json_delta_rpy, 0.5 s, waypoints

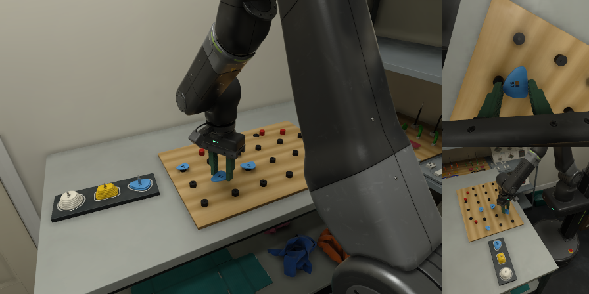R 524 33 77, 0 0 -100, 82 57 0, 37. Base. Camera -32 250 519, 80 -31 -52, -37 -93 -2

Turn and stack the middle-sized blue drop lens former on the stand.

{"arm": {"position": {"x": 92.9, "y": 164.9, "z": 1.0}, "rotation": {"roll": 0.1, "pitch": -0.2, "yaw": -32.5}, "grip": 0.30}}
